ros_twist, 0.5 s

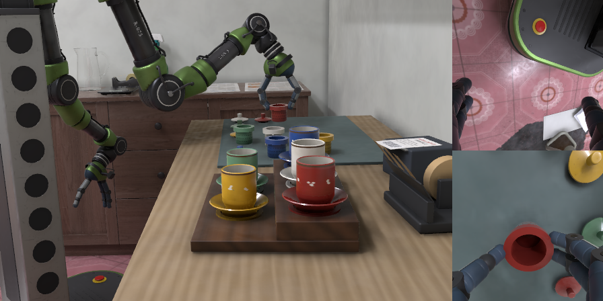R 551 -350 869, 1 1 -100, -57 82 0, 50, tips 0 -33 145, 12 33 146, -12 34 147. L 218 279 484, -28 -11 -95, -92 -23 30, 126, tips 0 75 145, 12 -74 147, -12 -74 147. Base. Camera -596 -1468 1114, 62 75 -23, 76 -65 -3

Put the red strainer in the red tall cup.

right_twist: {linear: {x: -0.151, y: -0.167, z: 0.058}, angular: {x: 0.00, y: 0.00, z: -0.37}}
right_gripper: {position: 0.035}
right_thumb: {thumb_x: 0.000, thumb_y: 0.000, thumb_z: 0.000}
right_index: {index_x: 0.000, index_y: 0.000, index_z: 0.000}
right_middle: {middle_x: 0.000, middle_y: 0.000, middle_z: 0.000}
left_twist: {linear: {x: 0.000, y: 0.000, z: 0.000}, angular: {x: 0.00, y: 0.00, z: 0.00}}
left_gripper: {position: 0.126}
left_thumb: {thumb_x: 0.000, thumb_y: 0.000, thumb_z: 0.000}
left_index: {index_x: 0.000, index_y: 0.000, index_z: 0.000}
left_middle: {middle_x: 0.000, middle_y: 0.000, middle_z: 0.000}
cmd_vel: {linear: {x: 0.000, y: 0.000}, angular: {z: 0.000}}
